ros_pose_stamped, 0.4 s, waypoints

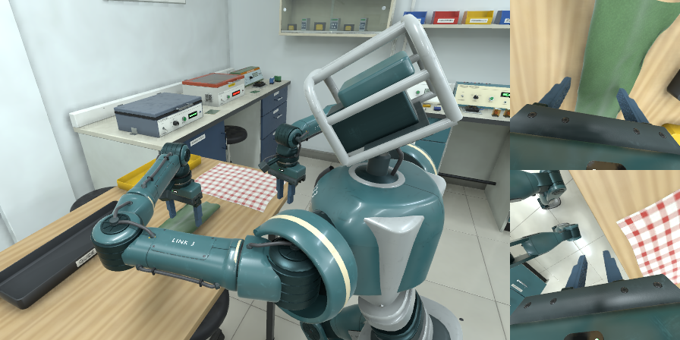R 333 -116 66, 0 0 -100, 100 -1 0, 30. L 498 151 46, 1 -2 -100, 95 30 0, 85. Base. Camera -151 525 578, 62 -64 -46, -72 -69 0
right_pose: {position: {x: 0.3328, y: -0.1163, z: 0.0662}, orientation: {x: 0.710, y: 0.705, z: 0.000, w: 0.001}}
right_gripper: {position: 0.0302}
left_pose: {position: {x: 0.4982, y: 0.1513, z: 0.0461}, orientation: {x: 0.590, y: 0.808, z: -0.005, w: 0.008}}
left_gripper: {position: 0.0852}
base: {forward: 0.0000, left: 0.0000, turn_left: 0.000}

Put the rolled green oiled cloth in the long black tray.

left_pose: {position: {x: 0.4976, y: 0.1517, z: 0.0159}, orientation: {x: 0.589, y: 0.808, z: -0.007, w: 0.004}}
left_gripper: {position: 0.0452}
base: {forward: 0.0000, left: 0.0000, turn_left: -0.001}
